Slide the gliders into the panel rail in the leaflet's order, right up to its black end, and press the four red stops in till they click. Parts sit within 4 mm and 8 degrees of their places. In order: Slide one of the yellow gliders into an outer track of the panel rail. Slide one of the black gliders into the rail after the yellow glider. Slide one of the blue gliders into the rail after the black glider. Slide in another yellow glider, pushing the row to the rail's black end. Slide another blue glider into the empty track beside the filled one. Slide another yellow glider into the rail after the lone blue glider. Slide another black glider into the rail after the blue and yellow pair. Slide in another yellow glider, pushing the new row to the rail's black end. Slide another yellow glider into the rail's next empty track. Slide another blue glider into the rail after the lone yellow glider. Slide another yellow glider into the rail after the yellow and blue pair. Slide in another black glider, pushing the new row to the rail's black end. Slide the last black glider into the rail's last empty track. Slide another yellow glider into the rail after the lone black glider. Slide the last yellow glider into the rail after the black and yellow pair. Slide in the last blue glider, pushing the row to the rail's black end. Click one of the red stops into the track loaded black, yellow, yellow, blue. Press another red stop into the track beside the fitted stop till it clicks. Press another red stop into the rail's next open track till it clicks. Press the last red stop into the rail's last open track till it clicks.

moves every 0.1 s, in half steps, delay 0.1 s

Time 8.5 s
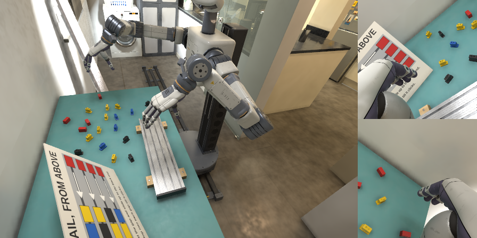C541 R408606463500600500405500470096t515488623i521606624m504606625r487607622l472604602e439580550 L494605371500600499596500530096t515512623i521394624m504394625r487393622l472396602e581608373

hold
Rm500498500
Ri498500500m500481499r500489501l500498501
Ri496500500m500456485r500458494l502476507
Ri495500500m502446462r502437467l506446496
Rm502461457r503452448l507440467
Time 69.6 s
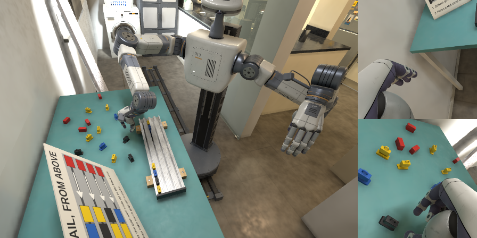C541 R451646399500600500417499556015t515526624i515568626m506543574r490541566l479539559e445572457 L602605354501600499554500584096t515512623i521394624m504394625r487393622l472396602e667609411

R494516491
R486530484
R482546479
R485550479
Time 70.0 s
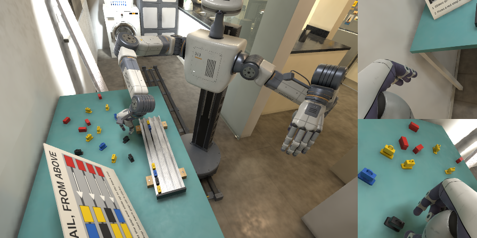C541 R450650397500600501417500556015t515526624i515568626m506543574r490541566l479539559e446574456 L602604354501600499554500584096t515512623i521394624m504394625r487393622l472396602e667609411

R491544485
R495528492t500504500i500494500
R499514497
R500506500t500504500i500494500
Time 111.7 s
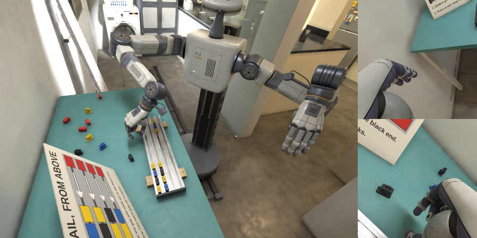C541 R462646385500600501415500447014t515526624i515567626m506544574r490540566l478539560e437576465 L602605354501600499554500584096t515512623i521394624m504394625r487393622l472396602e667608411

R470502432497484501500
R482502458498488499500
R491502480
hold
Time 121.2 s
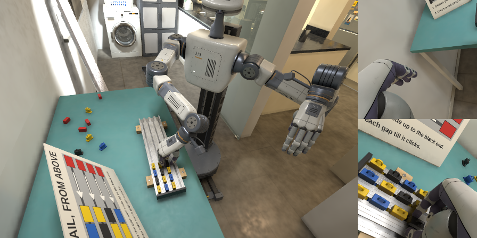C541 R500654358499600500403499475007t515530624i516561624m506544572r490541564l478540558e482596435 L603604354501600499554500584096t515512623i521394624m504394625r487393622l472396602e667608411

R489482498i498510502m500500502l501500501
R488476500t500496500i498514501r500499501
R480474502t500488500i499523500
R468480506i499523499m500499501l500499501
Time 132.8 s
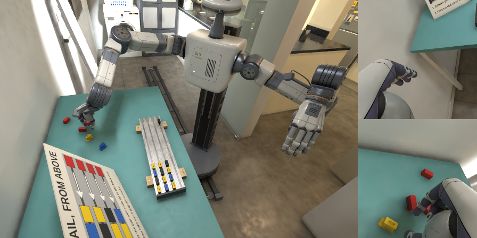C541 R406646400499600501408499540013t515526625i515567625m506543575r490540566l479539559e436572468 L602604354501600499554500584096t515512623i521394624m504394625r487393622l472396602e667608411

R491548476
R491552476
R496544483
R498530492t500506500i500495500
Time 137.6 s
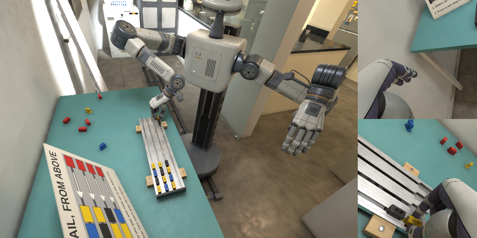C541 R483655429500600500404500471001t515535624i516557625m507545562r490543556l478542551e443564463 L602604354501600499554500584096t515512623i521394624m504394625r487393622l472396602e667608411

R508504468t501503499i501497499
R503502483t500499500i500501500
Rt500497500i499503500
Rt500496500i499505500
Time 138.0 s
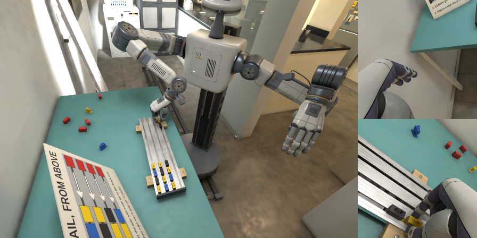C541 R485655424500600500404500471003t515534624i516558625m507545562r490543556l478542551e445565460 L602605354501600499554500584096t515512623i521394624m504394625r487393622l472396602e667608411

R500502500t500492500i499510500m500499505r500499502l501498502
Rt500494500i499511500m500499504r500498506l500499503
Ri499510500m500499507r500499505l500498505
Rm500500504l500500504
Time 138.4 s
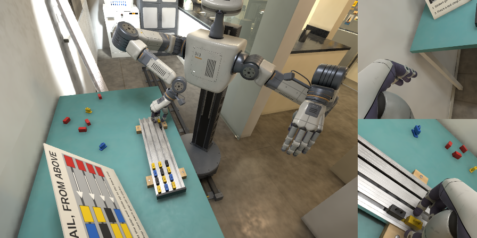C541 R485655424500600500404500471014t515526624i515567625m507544566r490541560l478540554e445565460 L602604354501600499554500584096t515512623i521394624m504394625r487393622l472396602e667608411

R500496500i499504501m499500506r500500502
R499486502i500498501m499500505r500500502l501500502
R492474502500504500500i500496500m500500502r500500502l500500502
R482464503500512500500i500495500m500500502r500500502e492472521
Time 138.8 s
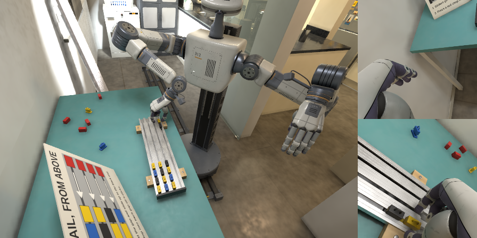C541 R485653424500600500404500471016t515526624i515571626m506543573r490541563l478540558e445564460 L602604354501600499554500584096t515512623i521394624m504394625r487393622l472396602e667608411

R460462508500526500500i500497500l500500501e483472532
R433466513500542500500r500499501
R406478522500558500500r500499501
R387490526500570500500l501499501
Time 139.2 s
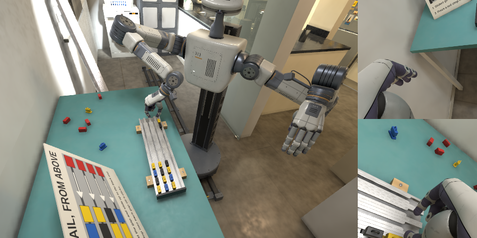C541 R476647426500600500400500491014t515526624i515568626m506543574r490541565l478540559e442560466 L602604354501600499554500584096t515512623i521394624m504394625r487393622l472396602e667608411

R379498528500576500500
R377500527502576501500
R377500527502578501500
R377500527502578501500e469516549
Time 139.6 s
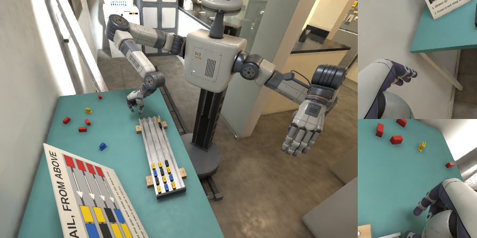C541 R452646431500600500408500540014t515526624i515568626m506543574r490540566l479539560e433562478 L602604354501600499554500584096t515512623i521394624m504394625r487393622l472396602e667608411

R377502527500576500500e475514543
R377502527499576502500
R377502527501578503500
R378502525502576501500
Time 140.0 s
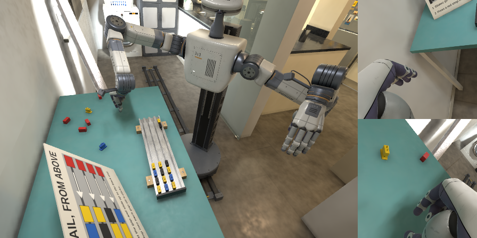C541 R429646436500600500441500581014t515526624i515568626m506543574r490540566l479539560e427565487 L602604354501600499554500584096t515512623i521394624m504394625r487393622l472396602e667608411

R375502523500576500500
R376502524500576500500
R386502523499572502500
R405502521501562503500
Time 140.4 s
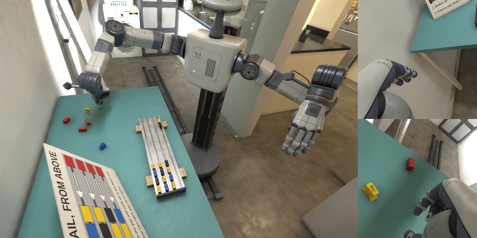C541 R405646441501600501489500599014t515526624i515568626m506543574r490540566l479539560e424571490 L602604354501600499554500584096t515512623i521394624m504394625r487393622l472396602e667608411

R427502516501548503500
R449502510501532503500
R471500505499518502500
R487500501
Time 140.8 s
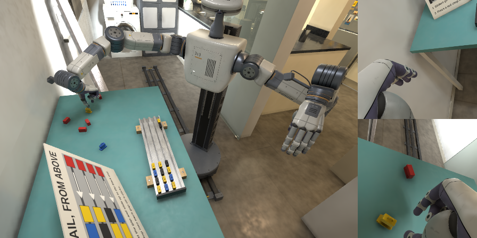C541 R391647444500600501519499598014t515526624i515568626m506543574r490540566l479539560e425577487 L602604354501600499554500584096t515512623i521394624m504394625r487393622l472396602e667608411

hold
hold
hold
R490514501
R481530504
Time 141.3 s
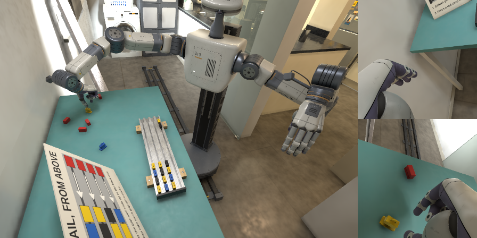C541 R390647444500600500520500598014t515526624i515568626m506543574r490540566l479539560e425578486 L602604354501600499554500584096t515512623i521394624m504394625r487393622l472396602e667608411

R475546506
R476548504
R483542504
R492528502t500505500i500494500
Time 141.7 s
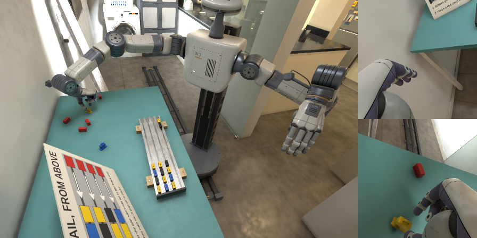C541 R386654445500600500520500598014t515526624i515568626m506543574r490540566l479539560e425583483 L602604354501600499554500584096t515512623i521394624m504394625r487393622l472396602e667608411

R497514501
R500506500t500505500i501493500
Rt500504500i501493500
Rt500504500i501494500
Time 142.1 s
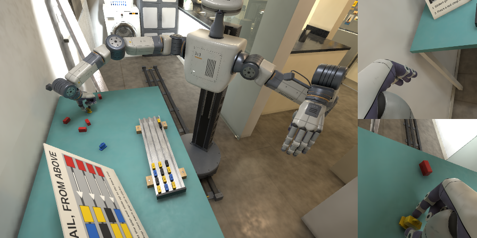C541 R385658445500600500520500598007t515531624i515562626m506543575r490540566l479539560e426586482 L602604354501600499554500584096t515512623i521394624m504394625r487393622l472396602e667608411

R500500500t500505500i501493500
Rt500501499i500497499
Rt500506498i501493497m500500499r500500499l500500499
R498498499t501511496i502489495m500500497r500500497l500500497
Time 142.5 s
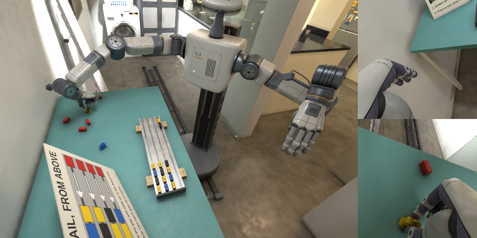C541 R385658445500600500520500598002t515533625i516557627m506543575r490540566l479539560e426586482 L602604354501600499554500584096t515512623i521394624m504394625r487393622l472396602e667608411

R500486500t501514496i502487495l501500497
R503468499m500500497r500500497l501501497
R513448499500492500500m500500497r500500497l501501497e497458517
R527440498500482500500t502513496m500500497e495444527
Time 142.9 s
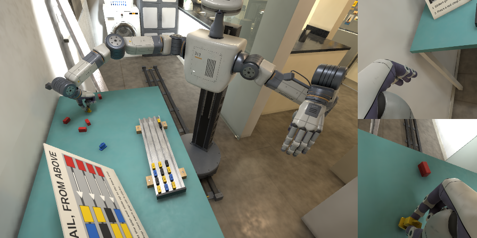C541 R385655445500600500520500598001t515534624i516556625m506543571r490540563l479539556e425584483 L602605354501600499554500584096t515512623i521394624m504394625r487393622l472396602e667608411

R556444497500466500500m500500497r500500497l500500498
R583456500501450498500
R607476498501436498500m500500497r500501497l500500498
R617490498500428500500
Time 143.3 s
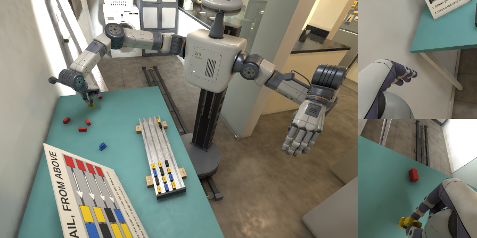C541 R395645444500600500500500600001t515534624i516556625m506544568r490540559l479540554e424573490 L602604354501600499554500584096t515512623i521394624m504394625r487393622l472396602e667608411

R623498496500424500500m500500497l500501498
R623500496501424498500
R624500497501424498500m500501498r500501499l500501499e509472501
R625500496501422498500e512472489
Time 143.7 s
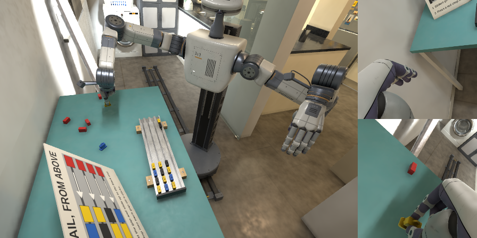C541 R418644444499600500452499588001t515534624i516556625m506544565r490541557l478541551e424566497 L602604354501600499554500584096t515512623i521394624m504394625r487393622l472396602e667608411

R624500497501424498500e514474481
R624500497501424498500m500500499r499502499l500501500
R619500499501424498500
R617498498501424498500
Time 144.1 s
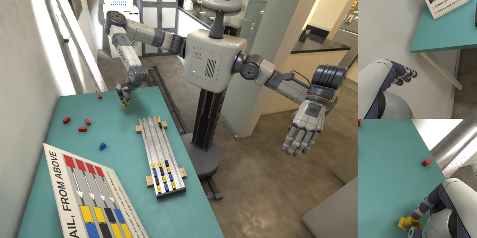C541 R442644444499600500415499552001t515534624i516556625m506545564r490542556l478541551e426561493 L602605354501600499554500584096t515512623i521394624m504394625r487393622l472396602e667608411

R614498498501426498500
R614500498501426498500
R603510498500432500500e533488440
R586520497498444499500
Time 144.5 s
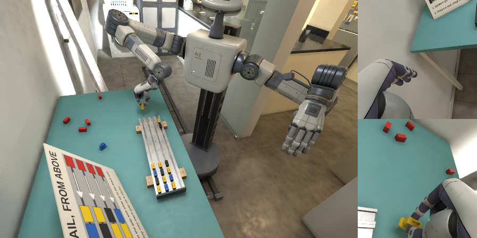C541 R464643443499600500400499504001t515534624i516556625m506545563r490543556l478542551e431558484 L602604354501600499554500584096t515512623i521394624m504394625r487393622l472396602e667608411

R563532497499460497500
R540540499499474497500
R519538500
R506530501500496500500
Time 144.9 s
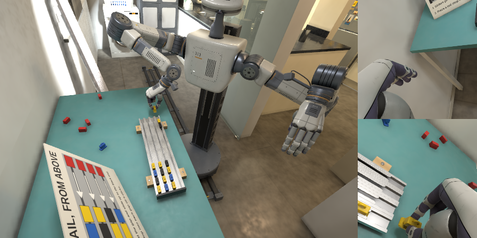C541 R478649443500600500404500474001t515534624i516556625m506545563r490543556l478542551e436560473 L602605354501600499554500584096t515512623i521394624m504394625r487393622l472396602e667608411

R502516501
hold
hold
hold
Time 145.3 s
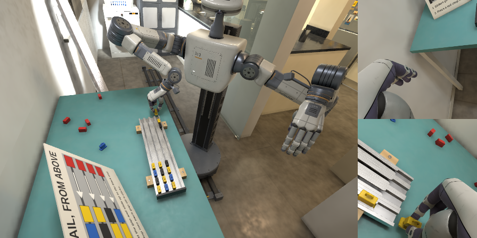C541 R479653443499600500404499472001t515534624i516556625m506545563r490543556l478542551e437563471 L602604354501600499554500584096t515512623i521394624m504394625r487393622l472396602e667608411

R500502488
R502504478
R506506471
R510508469
R512510465
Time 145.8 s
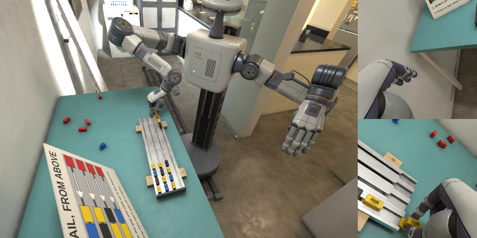C541 R479653440499600500404500472001t515534624i516556625m506545563r490543556l478542551e438563469 L602604354501600499554500584096t515512623i521394624m504394625r487393622l472396602e667608411

R513512464
R514508459
R514508455
R514506452
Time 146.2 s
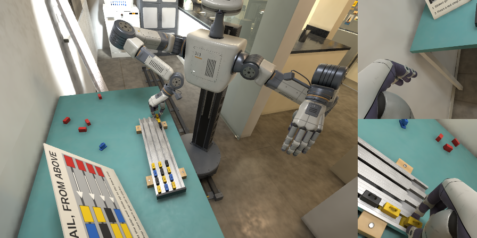C541 R482655433499600500404499472001t514534624i516556625m506545563r490543556l478542551e441565464 L602604354501600499554500584096t515512623i521394624m504394625r487393622l472396602e667608411

R514502455t502509497i501491497
R510502469t501503499i501497499
R505502484t500499500i500501500
R500502496t500497500i500503500
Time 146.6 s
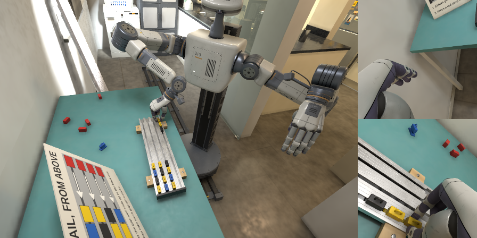C541 R484654425499600500404499472002t515533624i516556626m506545563r490543556l478542551e445565460 L602605354501600499554500584096t515512623i521394624m504394625r487393622l472396602e667608411

Rt500495500i499505500
Rt500491500i498512500m500500502r500498504l501498503
Rt500495500i498513499m500499507r500499503l500499503
Rt500499500i499511499m500499505r500498506l500499504
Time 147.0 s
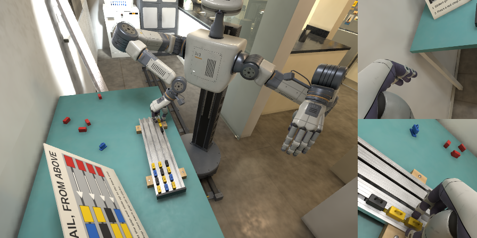C541 R485655424500600500404500472010t514528624i516561625m506545564r490542557l478542552e445566460 L602604354501600499554500584096t515512623i521394624m504394625r487393622l472396602e667608411

Ri500506500r500500504
R500496500i500499501m500499504r500500504
R500486500i500496501m500500505r500500502l501498503
R494474494500502500500m500500505r500500502l501498503
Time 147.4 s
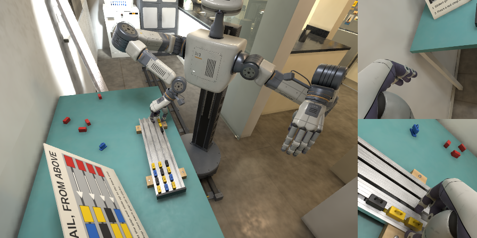C541 R485655424500600500404500472016t515526624i515572625m506543570r490541563l478541556e445566460 L602604354501600499554500584096t515512623i521394624m504394625r487393622l472396602e667608411

R482464487500506500500m500500502r500500502l501499503
R460464473500516500500m500501501
R431470455500528500500i500499500r500499501e484482525
R409482441500538500500
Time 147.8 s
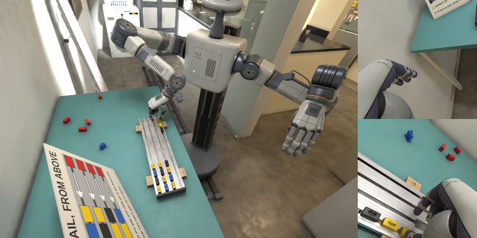C541 R480648421499600500402499479014t514526624i515568626m507543574r490541565l479539559e442562464 L602604354501600499554500584096t515512623i521394624m504394625r487393622l472396602e667608411

R394492432500546500500
R386498429500550500500
R382498424500550500500
R382498424499550502500
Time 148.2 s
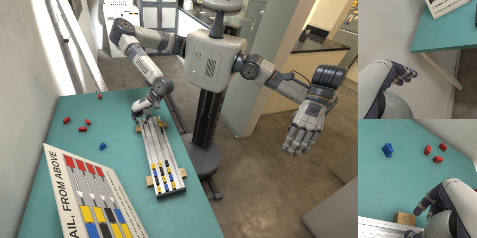C541 R462646409500600500400500505014t515527624i515568626m507544574r490540566l479539559e441563465 L602604354501600499554500584096t515512623i521394624m504394625r487393622l472396602e667608411

R381500423499550502500
R386502429499546502500
R399504435499540502500
R425502451499530502500
